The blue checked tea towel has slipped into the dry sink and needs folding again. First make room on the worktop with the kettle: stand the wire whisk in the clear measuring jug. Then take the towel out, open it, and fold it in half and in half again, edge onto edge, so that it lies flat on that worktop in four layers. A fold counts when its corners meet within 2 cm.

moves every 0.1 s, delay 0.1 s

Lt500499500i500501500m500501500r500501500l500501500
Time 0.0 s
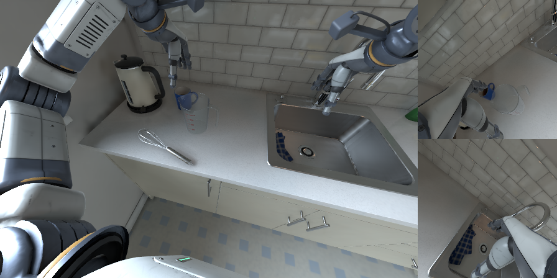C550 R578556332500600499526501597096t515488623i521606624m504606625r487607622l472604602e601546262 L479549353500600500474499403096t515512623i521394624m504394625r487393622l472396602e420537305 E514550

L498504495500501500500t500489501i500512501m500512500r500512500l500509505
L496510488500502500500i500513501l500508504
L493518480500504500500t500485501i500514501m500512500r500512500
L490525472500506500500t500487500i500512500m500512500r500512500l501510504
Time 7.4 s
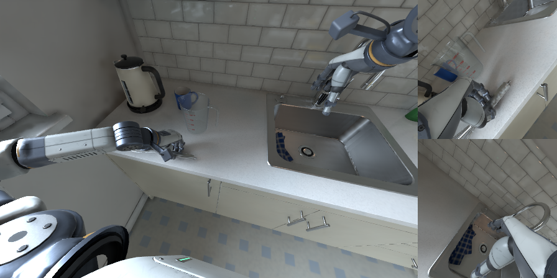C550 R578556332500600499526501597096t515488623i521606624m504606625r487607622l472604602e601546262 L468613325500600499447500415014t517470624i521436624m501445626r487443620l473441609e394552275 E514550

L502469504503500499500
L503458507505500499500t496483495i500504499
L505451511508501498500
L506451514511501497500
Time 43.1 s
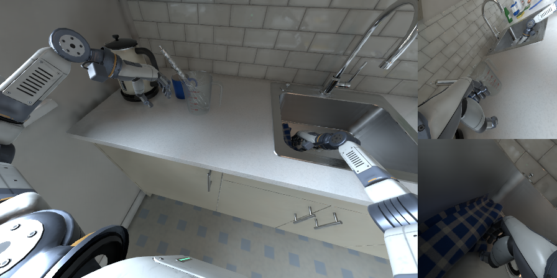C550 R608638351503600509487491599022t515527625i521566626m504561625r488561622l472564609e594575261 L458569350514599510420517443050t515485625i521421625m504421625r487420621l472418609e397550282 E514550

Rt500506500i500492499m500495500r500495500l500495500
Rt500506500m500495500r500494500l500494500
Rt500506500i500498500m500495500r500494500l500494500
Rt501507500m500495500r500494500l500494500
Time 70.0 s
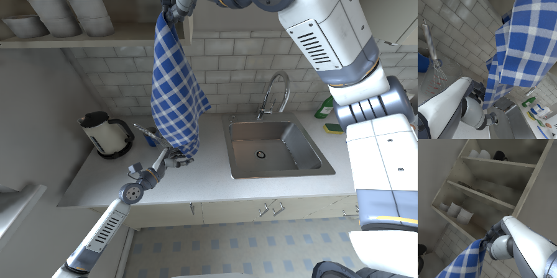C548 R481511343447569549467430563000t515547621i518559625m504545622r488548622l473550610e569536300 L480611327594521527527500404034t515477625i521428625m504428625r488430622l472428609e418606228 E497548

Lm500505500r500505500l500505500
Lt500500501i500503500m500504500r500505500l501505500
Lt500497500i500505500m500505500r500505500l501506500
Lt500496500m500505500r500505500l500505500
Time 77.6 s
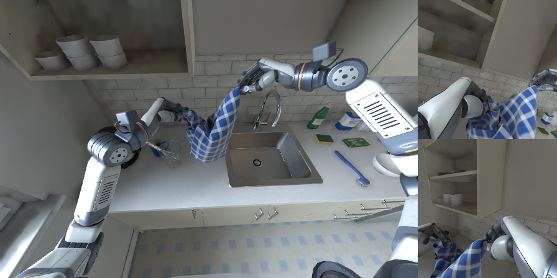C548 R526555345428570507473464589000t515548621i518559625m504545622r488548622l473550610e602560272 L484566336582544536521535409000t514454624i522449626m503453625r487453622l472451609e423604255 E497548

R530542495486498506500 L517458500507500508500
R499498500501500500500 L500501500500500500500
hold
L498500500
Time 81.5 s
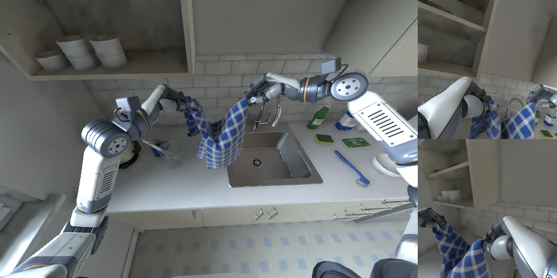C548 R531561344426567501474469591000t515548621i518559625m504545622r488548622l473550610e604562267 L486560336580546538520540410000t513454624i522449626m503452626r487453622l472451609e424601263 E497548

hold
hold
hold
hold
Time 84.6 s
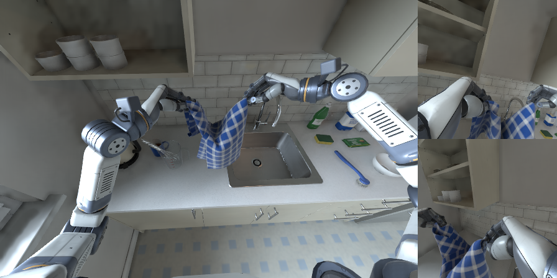C548 R531561344426567501474469591000t515548621i518559625m504545622r488548622l473550610e604562267 L486560336580546538520540410000t513454624i522449626m503452626r487453622l472451609e424601263 E497548

hold
hold
hold
hold
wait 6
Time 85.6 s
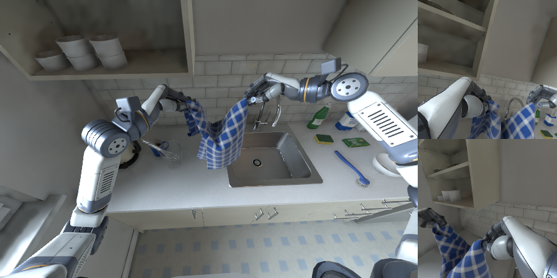C548 R531561344426567501474469591000t515548621i518559625m504545622r488548622l473550610e604562267 L486560336580546538520540411000t513455624i522449626m503452626r487453622l472451609e424601263 E497548

hold
hold
hold
hold
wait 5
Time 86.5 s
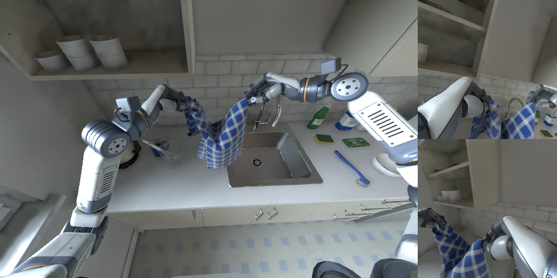C548 R531561344426567501474469591000t515548621i518559625m504545622r488548622l473550610e604562267 L486560336580546538520540410000t514455625i522449626m503453625r487453622l472451609e424601263 E497548

hold
hold
hold
hold
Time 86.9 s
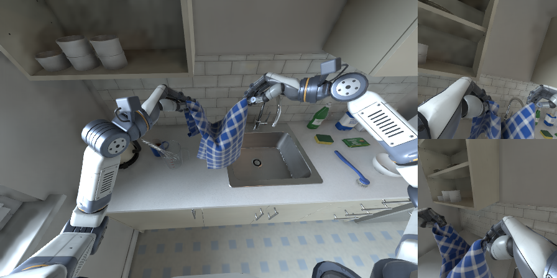C548 R531561344426567501474469591000t515548621i518559625m504545622r488548622l473550610e604562267 L486560336580546538520540410000t514454625i522449626m503453625r487453622l472451609e424601263 E497548

hold
hold
hold
hold
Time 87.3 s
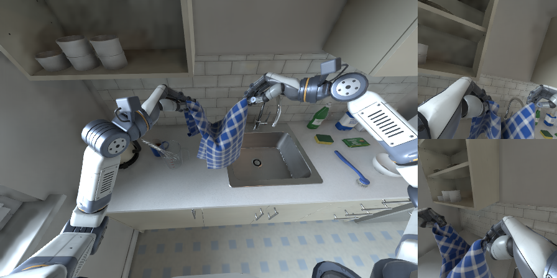C548 R531561344426567501474469591000t515548621i518559625m504545622r488548622l473550610e604562267 L486560336580546538520540410000t514455625i522449626m503452626r487453622l472451609e424601263 E497548

hold
hold
hold
hold
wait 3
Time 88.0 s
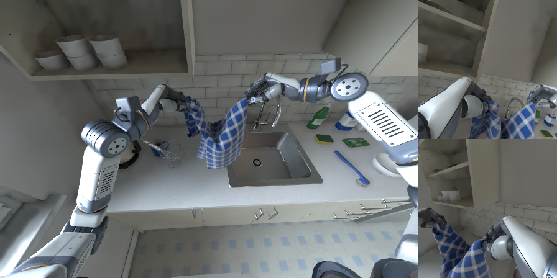C548 R531561344426567501474469591000t515548621i518559625m504545622r488548622l473550610e604562267 L486560336580546538520540410000t513454624i522449626m503452626r487453622l472451609e424601263 E497548

hold
hold
hold
hold
hold
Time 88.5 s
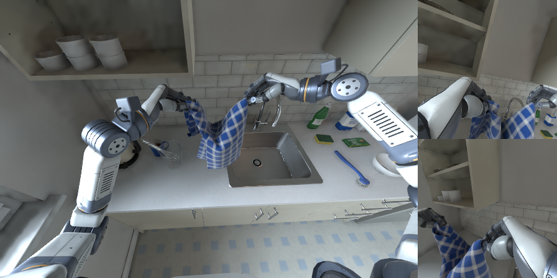C548 R531561344426567501474469591000t515548621i518559625m504545622r488548622l473550610e604562267 L486560336580546538520540410000t513454624i522449626m503452626r487453622l472451609e424601263 E497548

hold
hold
hold
hold
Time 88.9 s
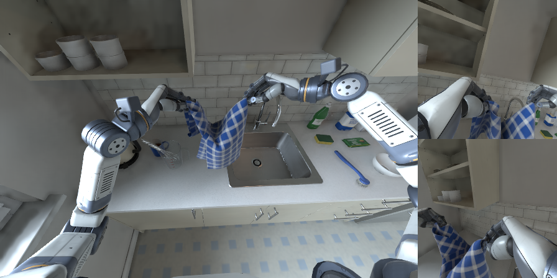C548 R531561344426567501474469591000t515548621i518559625m504545622r488548622l473550610e604562267 L486560336580546538520540410000t514455624i522449626m503452626r487453622l472451609e424601263 E497548

hold
hold
R506509498498500500500t506530481 L503491499502500503500
R513519496496500499500t504521488i502483493m500501499r499506501l498505501 L507481499505500505500
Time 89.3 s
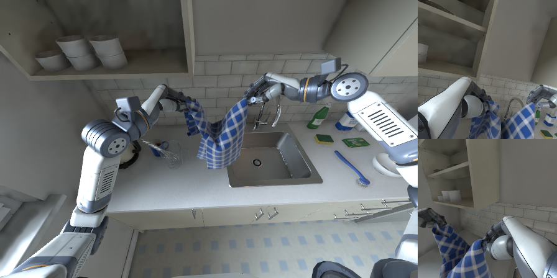C548 R531562344426567501474469591000t515548621i518559625m504545622r488548622l473550610e604562266 L486559336580546538519540411000t513455625i522449626m503452626r487453622l472451609e424600265 E497548

R519527495495499498500t502495500i502502499m499516503r499515501l497517502 L511472498507501508500
R522532495494499498500t500470503i502519500m499534503r498533501l498526501 L513466498508501510500
R524536494493499498500t499464504i500523500m499531504r500526500l500524500 L513463498508501510500
R524536493493499498500t499465502i500521500m501519501r502515498l501515499 L513463497508501510500
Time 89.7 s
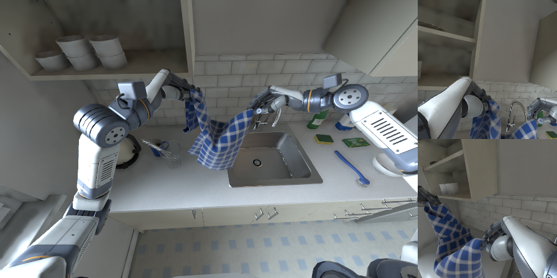C548 R538572342427569496472476593003t516542622i521563625m504559625r486563623l470565611e606563262 L490549336575551542514550415000t514454624i522449626m503452625r487453622l472451609e425594274 E497548

R524534494493499498500t500484500i500509500m501510500r502507498l502510498 L513465497508500510500
R523533494493499497500t500501500i500496500m501500500r501498499l501502499 L512466498508500509500
R519525495495500498500t500503500i500496500m500501500r500501500l501501499 L509471499506501507500
R514516497497500499500i500497500 L506477499504501505500
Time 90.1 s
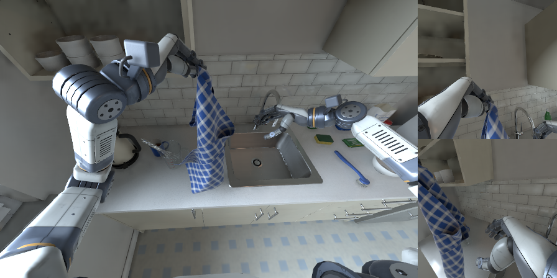C548 R549587339430570488471487595054t515511624i521582626m504580626r488580622l472582610e607564258 L495533335567556548505562422000t513454624i522449626m503452625r487453622l472451609e428581287 E497548

R509507499498500499500 L504484499
R506502499 L502488499502500501500
R506500500 L501489500
R506499500 L500489500
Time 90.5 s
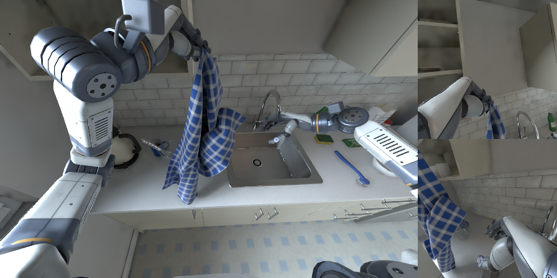C548 R554592338430570485471491595050t515514624i521579626m504579626r488580622l472581609e607564257 L497526335565557550501565424000t514454624i522449626m503453625r487453622l472451609e430573292 E497548

R505498500 L499489500
R504498500 L500488499
R499500500 L500501500
hold
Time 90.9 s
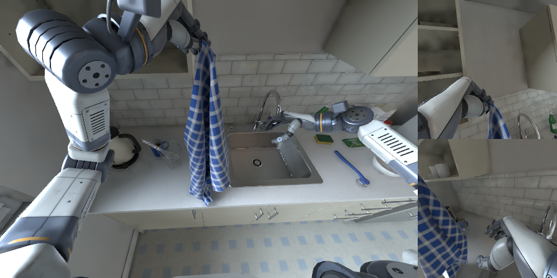C548 R556591338431570485471491595050t515514624i521579626m504579626r488580622l472581609e608564257 L497523335565557551501566425000t513454624i522449626m503453625r487453622l472451609e431571293 E497548

hold
hold
hold
hold
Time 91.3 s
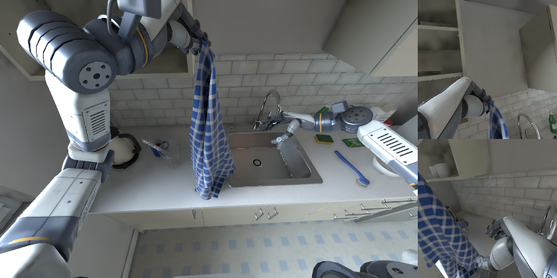C548 R555591338431570485471491595050t515514624i521579626m504579626r488580622l472581609e608564257 L497523335565557551501566425000t513454624i522449626m503452625r487453622l472451609e431571293 E497548

hold
hold
hold
hold
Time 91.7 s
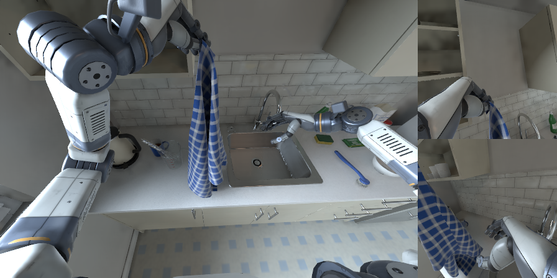C548 R555591338431570485471491595050t515514624i521579626m504579626r488580622l472581609e608564257 L497523335565557551501566425000t513454624i522449626m503452625r487453622l472451609e431571293 E497548

hold
hold
hold
hold
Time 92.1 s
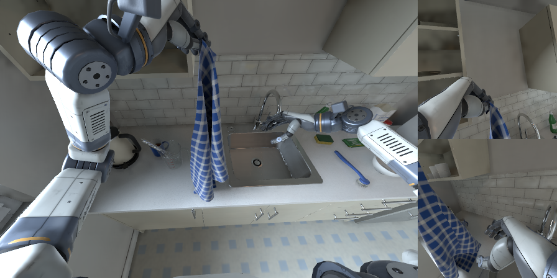C548 R555591338431570485471491595050t515514624i521579626m504579626r488580622l472581609e608564257 L497523335565557551501566425000t513454624i522449626m503452625r487453622l472451609e431571293 E497548

hold
hold
hold
hold
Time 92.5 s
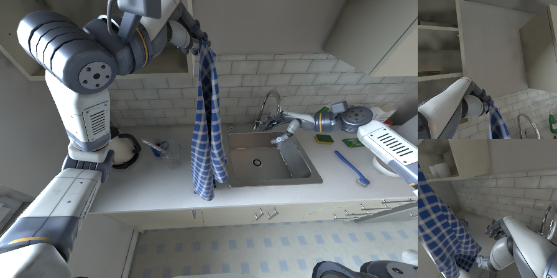C548 R555591338431570485471491595050t515514624i521579626m504579626r488580622l472581609e608564257 L497523335565557551501566425000t513454624i522449626m503452626r487453622l472451609e431571293 E497548

hold
hold
hold
hold
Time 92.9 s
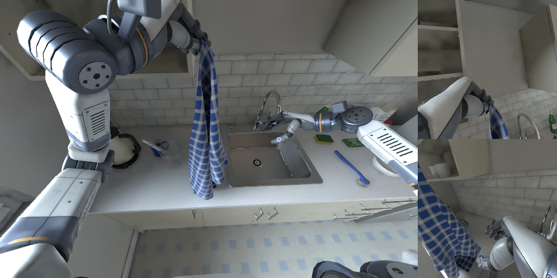C548 R555591338431570485471491595050t515514624i521579626m504579626r488580622l472581609e608564257 L497523335565557551501566425000t513454624i522449626m503452626r487453622l472451609e431571293 E497548

hold
hold
hold
hold
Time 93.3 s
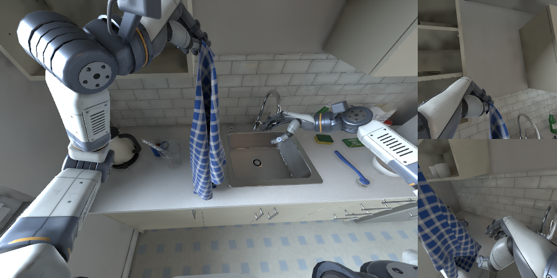C548 R555591338431570485471491595050t515514624i521579626m504579626r488580622l472581609e608564257 L497523335565557551501566425000t513454624i522449626m503452626r487453622l472451609e431571293 E497548

hold
hold
hold
hold
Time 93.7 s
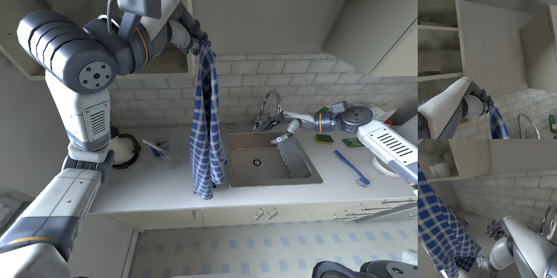C548 R555591338431570485471491595050t515514624i521579626m504579626r488580622l472581609e608564257 L497523335565557551501566425000t513454624i522449626m503452626r487453622l472451609e431571293 E497548

hold
hold
hold
hold
